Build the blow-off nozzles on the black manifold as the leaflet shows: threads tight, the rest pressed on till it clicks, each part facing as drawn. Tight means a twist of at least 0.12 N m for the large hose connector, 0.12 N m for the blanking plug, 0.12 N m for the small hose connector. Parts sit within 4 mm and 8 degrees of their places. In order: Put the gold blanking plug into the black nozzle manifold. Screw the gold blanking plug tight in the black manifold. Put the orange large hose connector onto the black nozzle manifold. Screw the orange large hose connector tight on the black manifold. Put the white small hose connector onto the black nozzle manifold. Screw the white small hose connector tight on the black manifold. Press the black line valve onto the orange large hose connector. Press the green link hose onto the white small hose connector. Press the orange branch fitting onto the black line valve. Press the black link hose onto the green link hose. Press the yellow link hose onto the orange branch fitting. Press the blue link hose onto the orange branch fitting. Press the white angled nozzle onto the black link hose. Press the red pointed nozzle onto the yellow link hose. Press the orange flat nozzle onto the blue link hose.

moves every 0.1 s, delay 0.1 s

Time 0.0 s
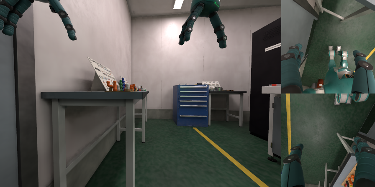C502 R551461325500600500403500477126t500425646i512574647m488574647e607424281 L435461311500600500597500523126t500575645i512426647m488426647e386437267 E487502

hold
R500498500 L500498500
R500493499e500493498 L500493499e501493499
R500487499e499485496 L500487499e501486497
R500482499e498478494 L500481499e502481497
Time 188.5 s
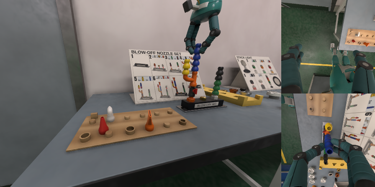C515 R552484341500600505462496592013t500484645i512515646m488515646e611443295 L417457297500600500596500528126t500575645i512426647m488426647e384426236 E484515

R501506500
R500505500
R500505500
R500506500
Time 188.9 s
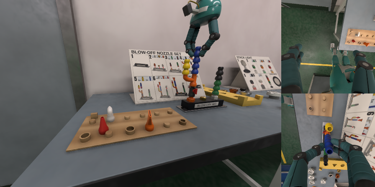C515 R552486341500600505462495592013t500484645i512515646m488515646e611444295 L417457297500600500596500528126t500575645i512426647m488426647e384426236 E484515

R500507500
R500500501
hold
R500501500
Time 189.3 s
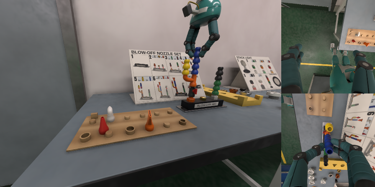C515 R552487341500600505462496593013t500484645i512515646m488515646e611444295 L417457297500600500596500528126t500575645i512426647m488426647e384426236 E484515

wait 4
R500500500
R500499500
hold
hold
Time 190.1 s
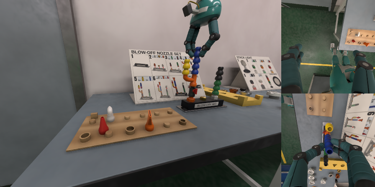C515 R552487341500600505462496593013t500484645i512515646m488515646e611444295 L417457297500600500596500528126t500575645i512426647m488426647e384426236 E484515

R500499500
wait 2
Rt500512496i500490497m500489496
R500500500t500501500i500499500m500499500
Rt500499500i500501500m500501500
Rt500498500i500503500m500503500
Rt500497499i500504499m500504499
R500499500t500492500i500508500m500509500
R499487500t500489500i500510500m500511500
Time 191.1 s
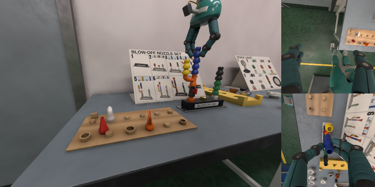C515 R552486341500600505462495592020t500481645i512518646m488518647e611444295 L417457297500600500596500528126t500575645i512426647m488426647e384426236 E484515

R495477499500498500500t500492500i500507500m500508500
R482482494500491500500t500496500i500504500
R467496489500483499500m500501500
R459512486500478499500
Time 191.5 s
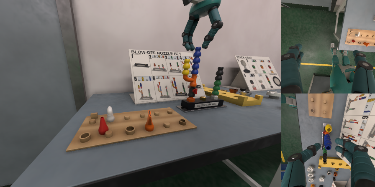C515 R549480339499600505457495590038t500472645i512526646m488527647e608443296 L417457297500600500596500528126t500575645i512426647m488426647e384426236 E484515

R456523486499475499500e478503517
R456528485499474499500
R456527485500474500500
R457526485500474500500
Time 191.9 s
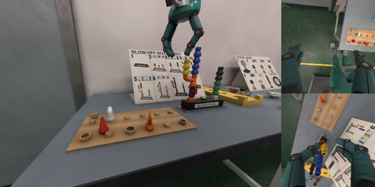C515 R530488333500600504427497569038t500472645i512526646m488527647e598444304 L417457297500600500596500528126t500575645i512426647m488426647e384426236 E484515

R456525486499474500500
R455527486499474499500
R455527485499474499500e464511515
R456527485499474500500
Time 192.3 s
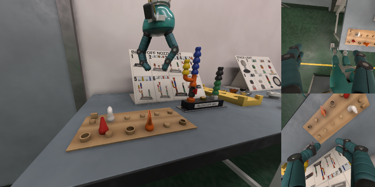C515 R510500326500600503406499535038t500472645i512526646m488527647e584450312 L417457297500600500596500528126t500575645i512426647m488426647e384426236 E484515

R456527486500475500500
R457528486499475500500
R458525487499475500500
R463522489500478500500
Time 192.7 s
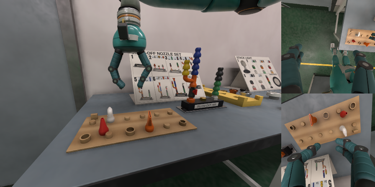C515 R491512320500600501400500496038t500472645i512526646m488527647e566457317 L417457297500600500596500528126t500575645i512426647m488426647e384427236 E484515

R470519490500482500500
R482518494499488500500e482507500
R492516498500493500500
R498509499
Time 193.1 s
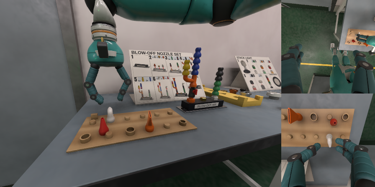C515 R478521315501600500405500469038t500472645i512527646m488527647e552462318 L417457297500600500596500528126t500575645i512426647m488426647e384427236 E484515

R500503499500499501500
hold
hold
R501508500m500499500
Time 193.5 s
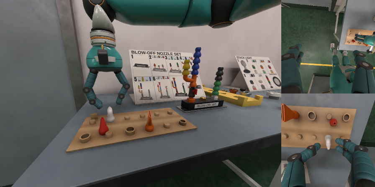C515 R477524315500600500406500466038t500472645i512527646m488527647e552463318 L417457297500600500596500528126t500575645i512426647m488426647e384426236 E484515

R501515500500499500500t500507499i500495499m500494499
R501518499t500503500i500497500m500496500
R501517500500499500500t500506499i500495499m500495499
R501514500t500513496i500489497m500489497
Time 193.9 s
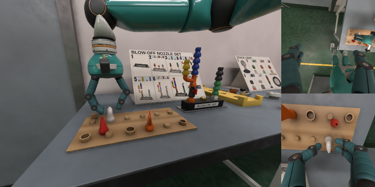C515 R478529315500600500406500465031t500475645i512524646m488524646e552466318 L417457297500600500596500528126t500575645i512426647m488426647e384426236 E484515

R500509501t500502500i500499500m500498500
R500505500t500497501i500502501m500502501
Rt500493503
hold
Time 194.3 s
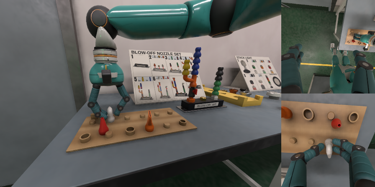C515 R478533315500600500407500464023t500480644i512520645m488519646e552468318 L417457297500600500596500528126t500575645i512426647m488426647e384426236 E484515

hold
Rt500504500i500497500m500496500
Rt500505500i500496500m500495500
Rt500505500m500495500
